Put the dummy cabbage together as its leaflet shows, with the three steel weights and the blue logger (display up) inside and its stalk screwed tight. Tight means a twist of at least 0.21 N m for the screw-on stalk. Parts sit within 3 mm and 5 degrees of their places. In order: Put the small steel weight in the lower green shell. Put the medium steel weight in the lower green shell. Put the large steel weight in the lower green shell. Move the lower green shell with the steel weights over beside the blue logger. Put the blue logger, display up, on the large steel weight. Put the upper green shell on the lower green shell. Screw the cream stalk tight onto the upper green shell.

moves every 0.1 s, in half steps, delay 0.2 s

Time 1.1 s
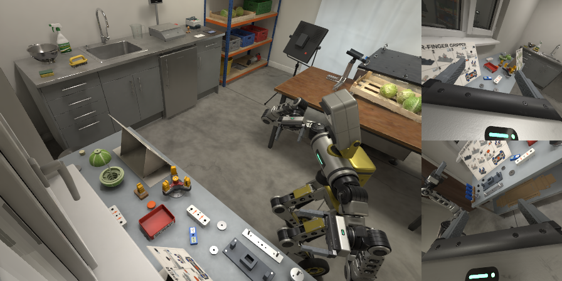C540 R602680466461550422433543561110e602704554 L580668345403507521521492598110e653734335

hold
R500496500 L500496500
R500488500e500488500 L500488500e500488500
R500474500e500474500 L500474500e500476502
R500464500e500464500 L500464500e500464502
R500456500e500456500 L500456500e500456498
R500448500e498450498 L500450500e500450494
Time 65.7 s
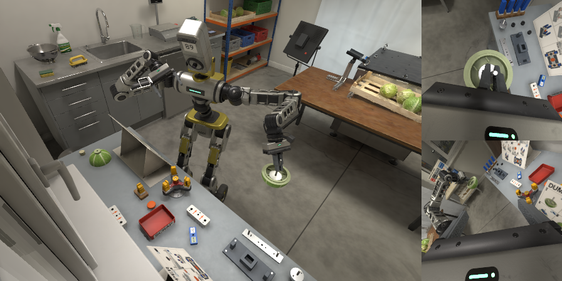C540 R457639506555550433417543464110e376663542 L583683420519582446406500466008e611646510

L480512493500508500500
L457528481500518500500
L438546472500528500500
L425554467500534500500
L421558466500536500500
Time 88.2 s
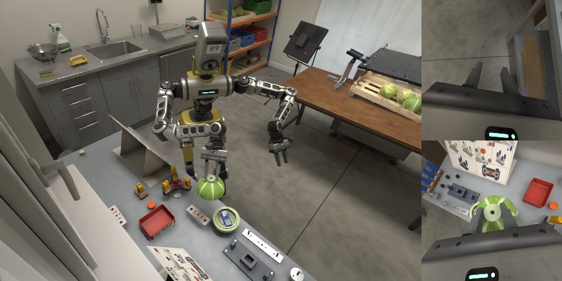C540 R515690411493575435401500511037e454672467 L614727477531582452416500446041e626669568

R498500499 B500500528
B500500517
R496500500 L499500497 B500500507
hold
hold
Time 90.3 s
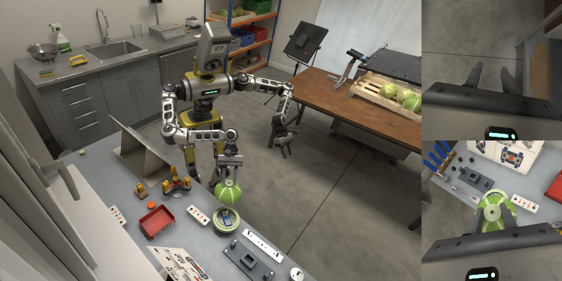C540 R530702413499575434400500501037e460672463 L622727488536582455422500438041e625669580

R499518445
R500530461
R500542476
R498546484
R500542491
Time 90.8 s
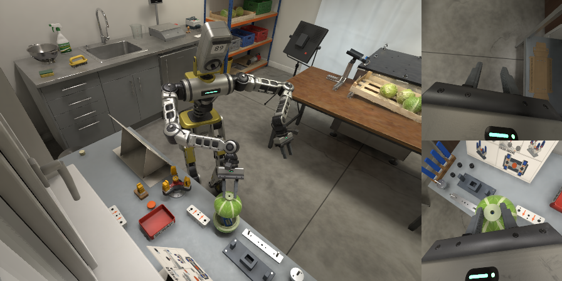C540 R529708397499576435400500501037e464672463 L622727488536582455422500438041e625669580

R501534494
R499520497
hold
R500498500
hold
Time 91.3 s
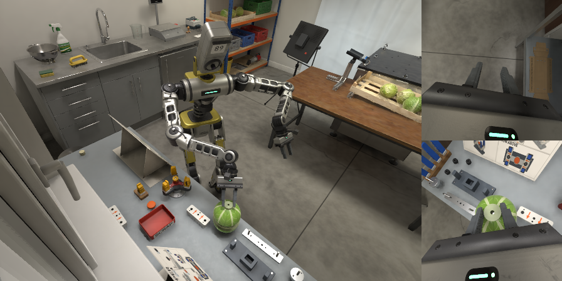C540 R529717395500576435400500500037e465676464 L622727488536582455422500438041e625669580

R500500500
R500506500
R501514498
R501518498
R500516500
R500510500
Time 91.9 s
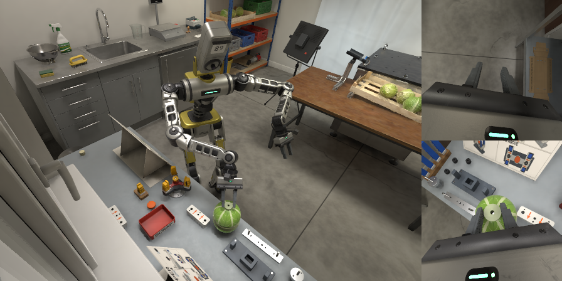C540 R529719395500576435400500500037e466676465 L622727488536582455422500438041e625669580

hold
hold
hold
R500510500
R500520500
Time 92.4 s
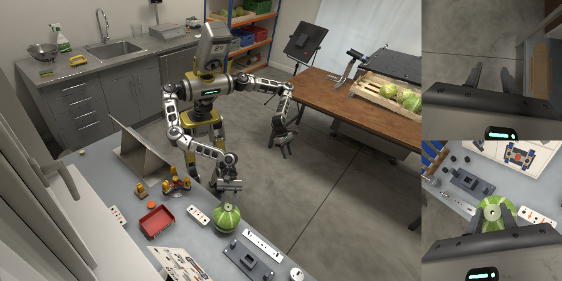C540 R529721395500576435400500500037e466677465 L622727488536582455422500438041e625669580

R500522500
R500516500
R500514500
R500514500e500498500
hold
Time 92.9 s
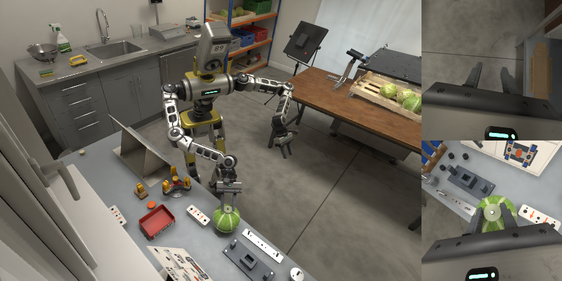C540 R529725395500576435400500501037e466679466 L622727488536582455422500438041e625669580

hold
R500502500
hold
R500502500500500500514
R500502500500500500513
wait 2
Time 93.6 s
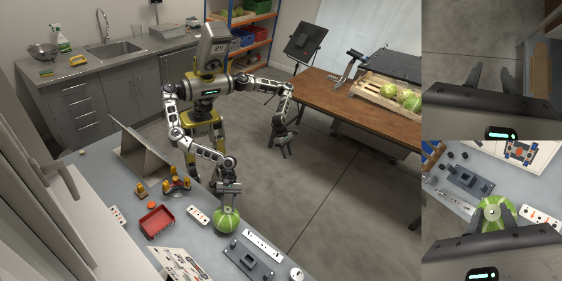C540 R529727395500576434400500500051e466679466 L622727488536582455422500438041e625669580

R499496502
R501478507
R497456516
R485446537500496500503
R468448556503490499500
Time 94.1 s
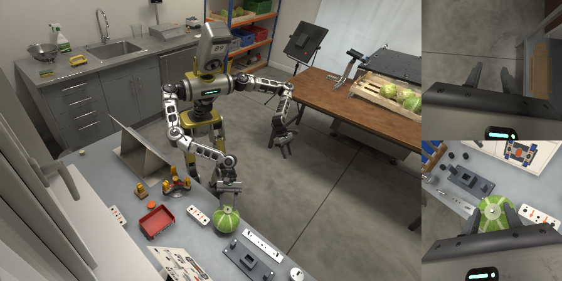C540 R529722397500575434400500500050e464677465 L622727488536582455422500438041e625669580

R447458564506486501497
R433468566505482502500
R427476568505478502500
R425476569508478501500
R425476569508478501500
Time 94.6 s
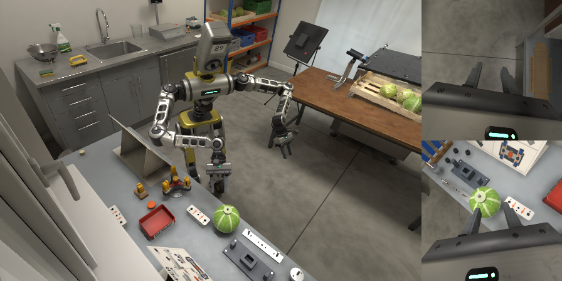C540 R517712413508577437401500488048e445675463 L622727488536582455422500438041e625669580

R426476567506478501500
R428482566506480501500
R435490561508480501500
R453506547505484502500e435482532
R470516528504490502500e456490524
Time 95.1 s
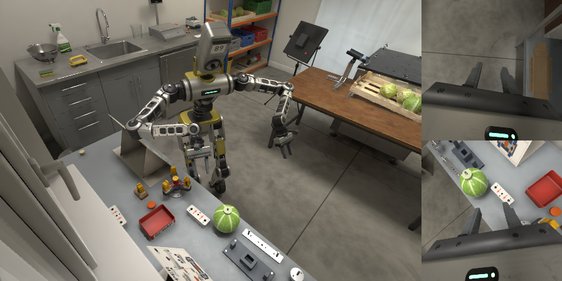C540 R495705433520581445406500466048e413671471 L622727488536582455422500438041e625669580

R485514513
R496506505502498501500
hold
hold
B499500501
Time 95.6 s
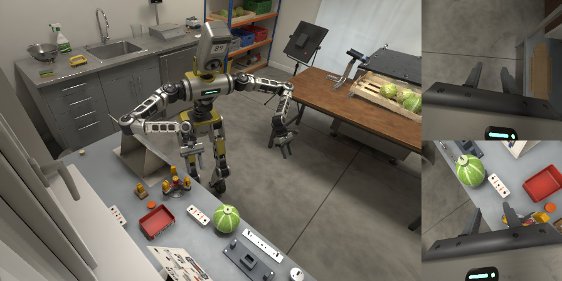C540 R491708437522582447408500461048e407670475 L622727488536582455422500438041e625669580

B493500511
B482500528
R501498503 L502498505 B471499544
B467498551
R500498500 B470498547
B479499534
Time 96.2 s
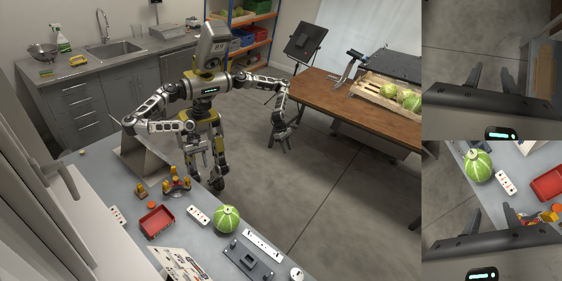C540 R500708445527582450412500452048e414670475 L626727509540582459428500430041e618669605

B490500514
R499502497 L501502496 B490500492
B478501474
R493498503 L496496499 B463501460
R494496506 B451502451
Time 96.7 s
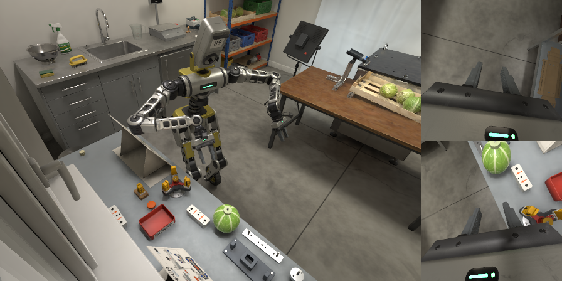C540 R505708453531582452416500446048e416670477 L626728526543582462433500426041e613669618

L498498499 B447502448
B450502450
B459502459
B473501473
B489501489
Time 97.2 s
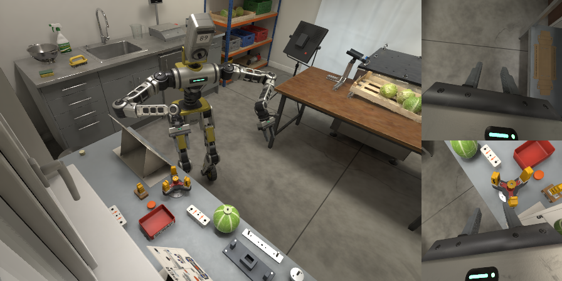C540 R466707477521582447407500463048e382670520 L598727525535582454420500440041e604669616

R503502497 L503504499
R503502497
hold
hold
hold
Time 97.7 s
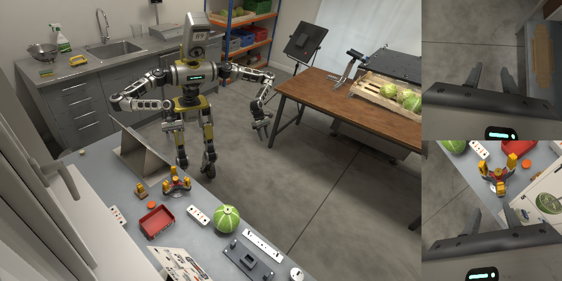C540 R461708482519582446406500466048e380670524 L595727525533582453418500443041e603669617

hold
R493478502502502501500
R483452504504502501500
R467436507506504502500
R450430508507504503500
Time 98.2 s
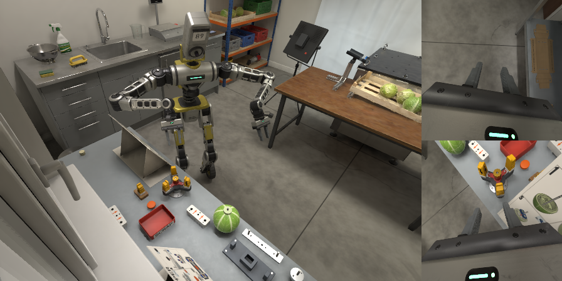C540 R460704482519583447406500467048e379669524 L595727525533582453418500443041e603669617

R429438511510504502500
R413452516510506502500
R402470516509506504500
R399480517509504504500
R397484518510504502500
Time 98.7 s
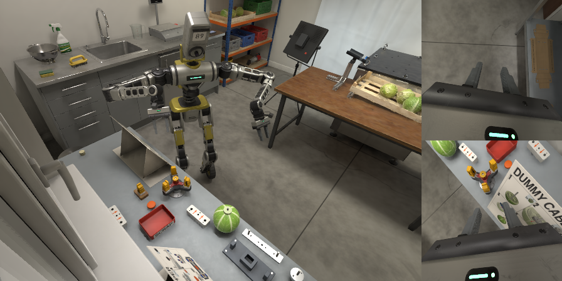C540 R441688485515587452404501472048e370661533 L595727525533582453418500443041e603669617

R397486518508506501500
R397486516507506503500
R397484516509506504500
R397486516510506502500
R397486518507504503500e483496566
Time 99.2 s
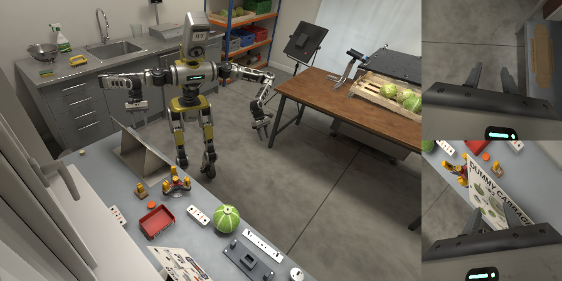C540 R413684490511591459403501476048e355655556 L595727525533582453418500443041e603669617

R397484518507504503500e488500560
R397484516508506501500
R397486518509506504500
R397486518509504504500
R397486516509504504500
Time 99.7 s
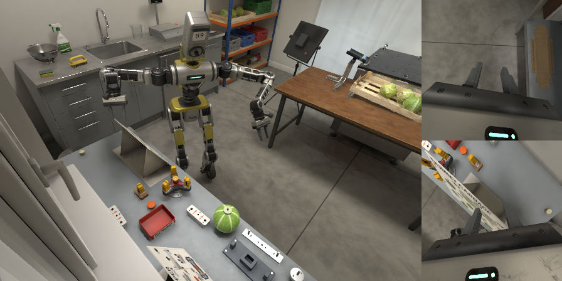C540 R384680495508594466402502481048e351653574 L595727525533582453418500443041e603669617

R399486517507506503500
R397488518507506503500
R397494518509506504500e500498504
R399508517509506504500
R404528517509506504500
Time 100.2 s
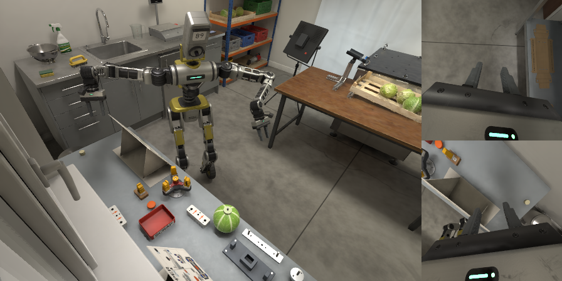C540 R355676501505596473401501485048e351651581 L595727525533582453418500443041e603669617

R413550516512506502500
R424570514510506502500
R443584510510506502500e500506500
R453592510510506502500e500512496
R461596506507506503500
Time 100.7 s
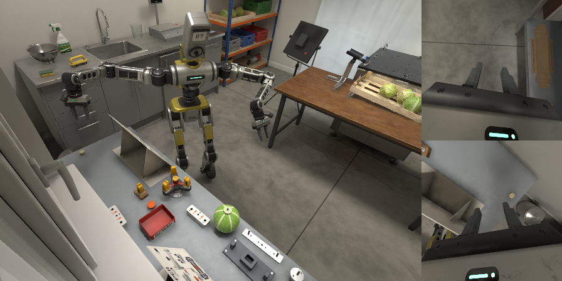C540 R330691505502599484400501491048e351651582 L595727525533582453418500443041e603669617

R463598507507506503500
R463598507508504501500
R463596507508504501500
R463596507508506501500
R465596508508506501500
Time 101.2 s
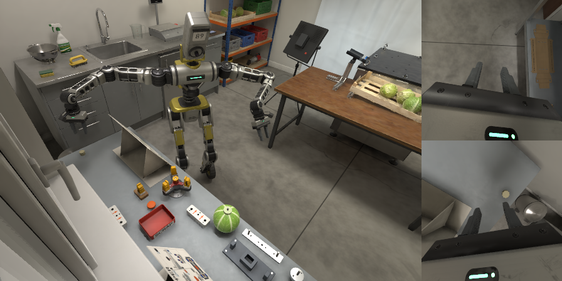C540 R320718508501600492400500496048e351653576 L595727525533582453418500443041e603669617

R465594508508504501500
R467586507506504500500
R474566505504504501500
R481544504504502501500
R489522502
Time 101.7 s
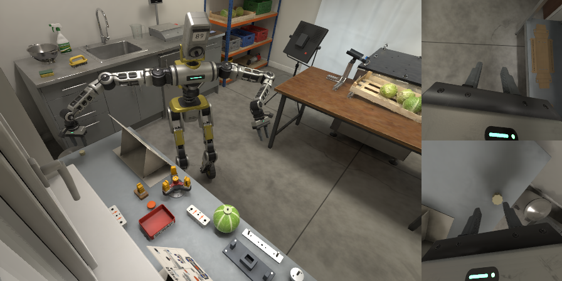C540 R311742509501600499400501501048e354659560 L595727525533582453418500443041e603669617

hold
R500500500499500502500
hold
R500500500
R500504500
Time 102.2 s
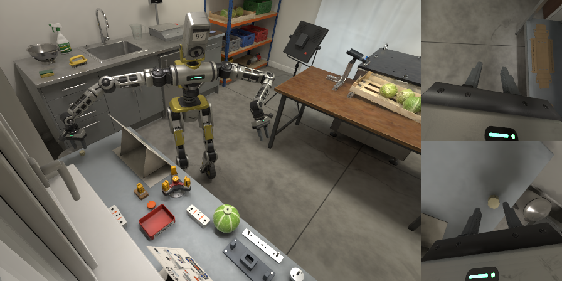C540 R309745510500600500400500501048e355660557 L595727525533582453418500443041e603669617

R495522502
R492538503
R494544500
R496540499
R498526499
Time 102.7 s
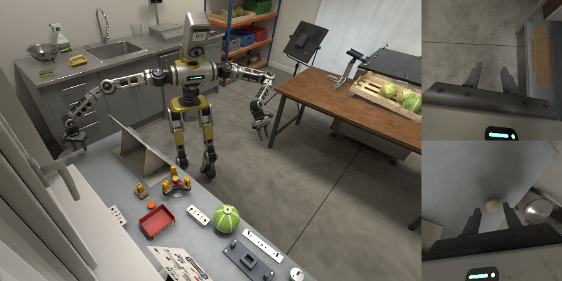C540 R308752510500600500400500501048e358664551 L595727525533582453418500443041e603669617

R499514502500500500460
R499506502500500500460
R501504498500500500460
hold
hold
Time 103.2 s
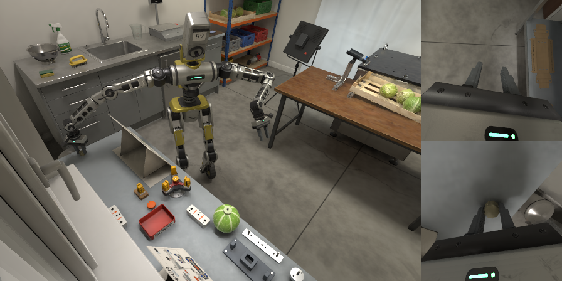C540 R308756510500600500400500501031e360668548 L595727525533582453418500443041e603669617

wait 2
R503482499
R507460498501502498500
R519444495501510498500
R535438488500516500500
R546434481500522500500
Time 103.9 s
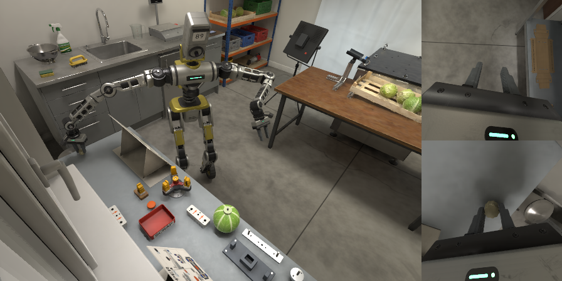C540 R308752510500600500400500501031e358664551 L595727525533582453418500443041e603669617

R554430478500528500500
R559428475500530500500
R561428474500530500500 L500500500500500500513
R561430474502530501500 L484494496500504500500
R561430476503530499500 L462486492500510500527
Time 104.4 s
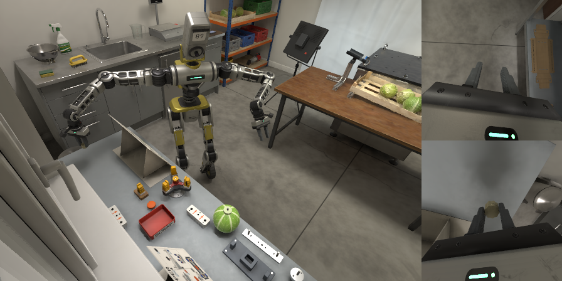C540 R322733504500600499403500523031e352657566 L595727525533582453418500443041e603669617

R561432476501530498500 L437478486500516500500
R561432474501530498500 L419472482500520500520
R561440474501528498500 L413474482500522500500
R558454477500526500500 L415480482500522500500
R546478481500522500500 L433496485500518500500
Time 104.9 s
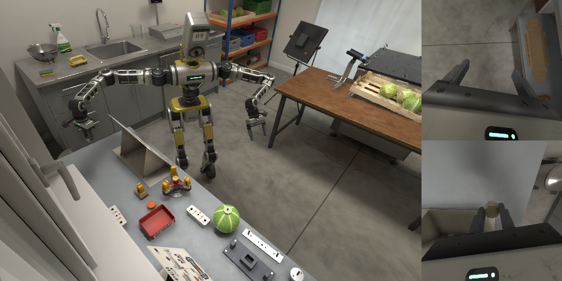C540 R338713497500600500413500550031e352655568 L582723523528582450412500452100e603670612

R534504485501516498500 L455512489500514500500e496504477
R519512490501508498500 L476514495502508501500
R507506498 L492504499
hold
hold
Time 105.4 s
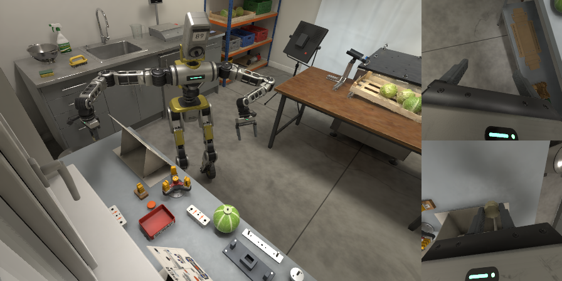C540 R349709492500600500424500565031e353655565 L566722519520582446406501466100e601672604

hold
hold
hold
L501500498
hold
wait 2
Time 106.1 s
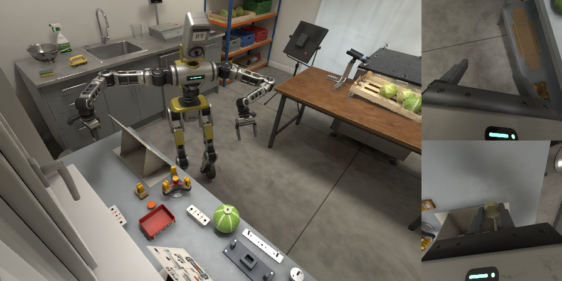C540 R350709493500600500423500564031e353655565 L566722519520582447406500466100e601672604

B503500505
B509500516
L503502499 B517500529
R504500495 B524501542
L502502501 B531502553
L504502502 B536502562
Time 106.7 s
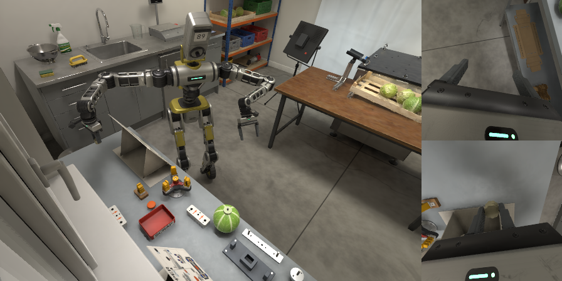C540 R356709484501600500421501561031e356655556 L571722520522582447408500461100e603672606

R503500499 B539502568
R501500498 B540503572
B541503573
B540503571
B537502566
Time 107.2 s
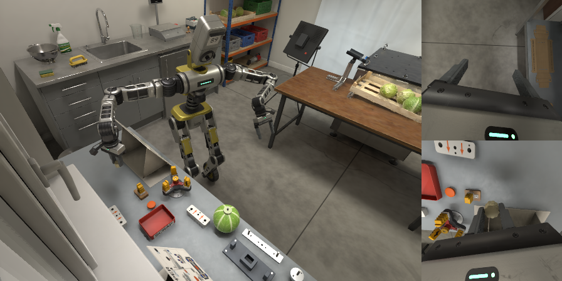C540 R406709437500600500407500537031e390655502 L603722531536582455421500438100e610672624

B533502559
B528502549
B521501538
B513500525
R496500501 L497498500 B506500511
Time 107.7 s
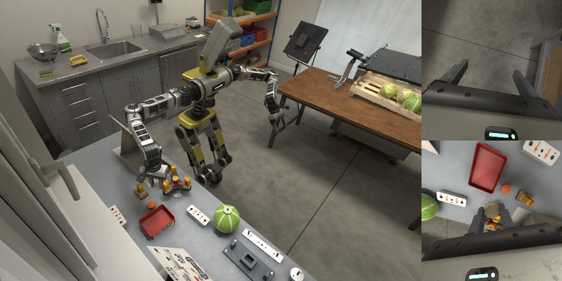C540 R452709411500600500401500517031e418655475 L625722544544582464436500423100e612672635

R494500502 L496498498 B505500497
B510500483
B519499469
R500502500 L502502496 B527499457
L502502496500502500500 B534498447
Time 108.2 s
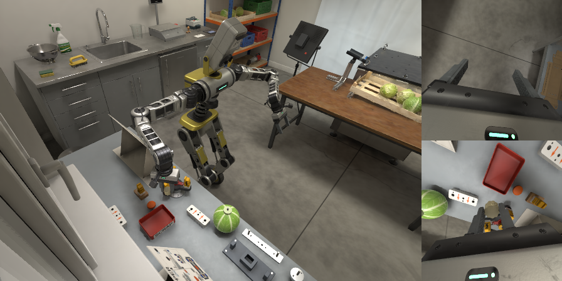C540 R460708407500600500401500514031e425655470 L630722544545582465438500421100e615672634

R497500500500502500500 L500500497 B540498438
B544497431
B545497428
B545497428
B544497429
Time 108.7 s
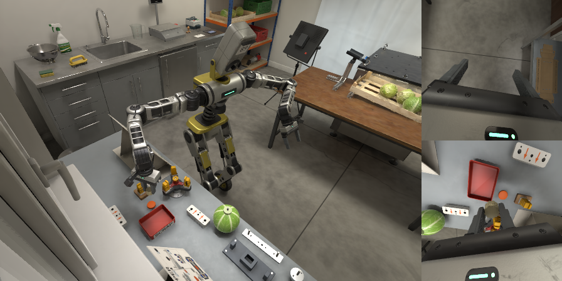C540 R436709406500600500408500539031e416655477 L634722498535582455421500439100e644672584

B542497434
B537498441
B531499450
B524499461
B516499474
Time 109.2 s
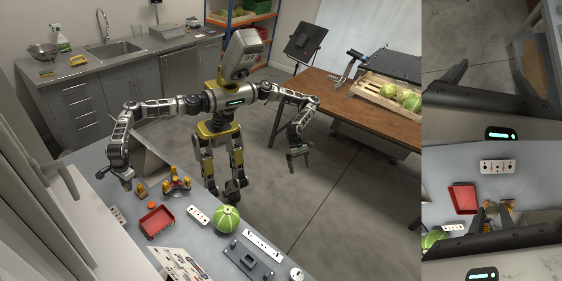C540 R414709411500600500419500559031e412655483 L628722454523582448409500459100e656672541

R503500499 L501500503 B508500488
R503498499
hold
R500500500
hold
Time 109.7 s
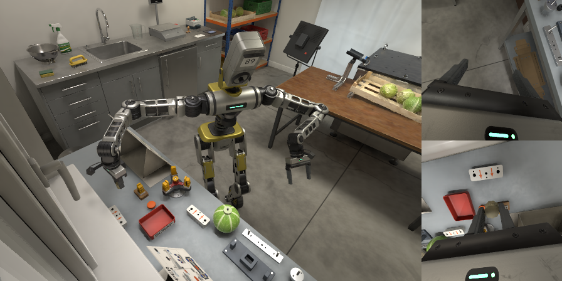C540 R407708414500600500424500565031e410655486 L623722439519582446406500467100e659672524

hold
R518500498500484500500 L476500489495510502500
R537502493500466500500 L453500476488520504500
R554502488500450500500 L438502466485524505500
R567502487500436500500 L431502463483528506500
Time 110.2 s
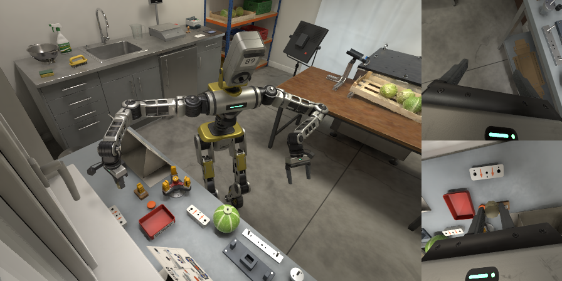C540 R409709413500600500419500559031e410655485 L620722437515581443404498472100e658674523

R575504488500430500500 L428500464481530506500
R576504486500430500500 L428500464481530506500e488516476
R576502486500428500500 L426500464483530506500e488514474
R576502486501428498500 L426500464483530506500e485518473
R576502486501428498500 L427502466483530506500e484522475
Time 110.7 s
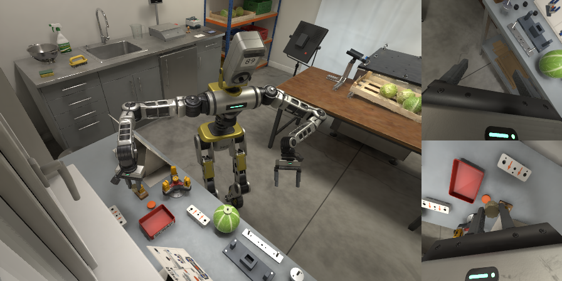C540 R428710410500600500400500500031e412656479 L600723427494570429400491500100e655679515

R576502486500428500500 L427500468480530507500e482520474
R578504487500428500500 L427498468480530507500
R578504487498430499500 L427498466483530506500
R576504486498430499500 L427500466483530506500
R576502486501428498500 L428500469483530506500
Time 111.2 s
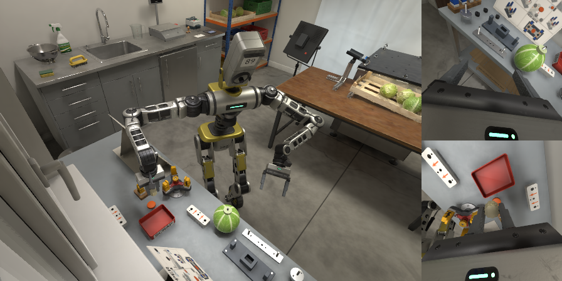C540 R450710406500600500423500436031e417659468 L580723418468556423406488530100e649684507

R576502486500428500500 L428500471483530506500e468528471
R576504486500428500500e533504453 L428498471481528506500e463530469
R576504486500428500500 L428500471480528507500e461518462
R576502486500430500500 L428500471482530508500e463496452
R576504486500430500500 L428498471483530506500
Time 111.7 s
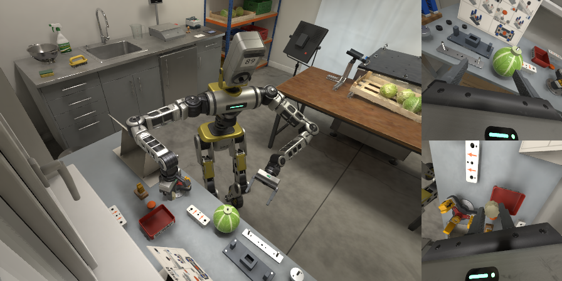C540 R471711402500600500483500402031e425661455 L559723409444540428419490558100e640690498

R576504486500428500500 L428498471483530506500
R576502486499428497500 L430500471483530506500
R576502486499428497500 L434502471483528506500
R578502487500428500500 L439514475486526508500
R578504487500428500500 L444528479490524509500
